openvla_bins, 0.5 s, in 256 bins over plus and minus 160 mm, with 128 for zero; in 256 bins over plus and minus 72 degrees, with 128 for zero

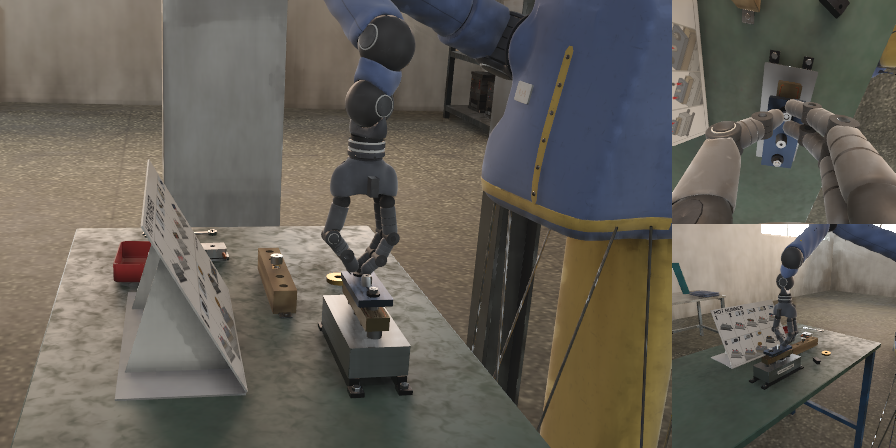R 38 62 1370, -6 96 28, 95 -3 31, 0, tips 0 -12 176, 15 11 178, -15 10 178. Base. Camera 604, 5 -96 -29

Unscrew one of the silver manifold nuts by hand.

129 129 127 133 36 100 1 128 128 128 128 128 128 128 128 128 128 128 128
